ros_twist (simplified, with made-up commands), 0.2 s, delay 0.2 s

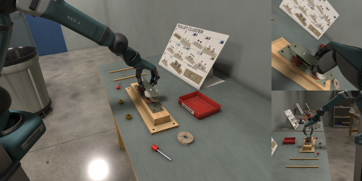R 368 -483 118, 1 1 -100, 50 -87 0, 28, tips 15 24 124, 21 67 125, 4 68 125. Base. Camera -323 -593 505, 84 20 -51, 19 -98 -7

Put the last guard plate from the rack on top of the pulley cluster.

twist: {linear: {x: 0.000, y: 0.000, z: -0.003}, angular: {x: 0.00, y: 0.00, z: 0.00}}
gripper: {position: 0.014}
thumb: {thumb_x: 0.000, thumb_y: 0.000, thumb_z: 0.000}
index: {index_x: 0.000, index_y: 0.000, index_z: 0.000}
middle: {middle_x: 0.000, middle_y: 0.000, middle_z: 0.000}
cmd_vel: {linear: {x: 0.000, y: 0.000}, angular: {z: 0.00}}
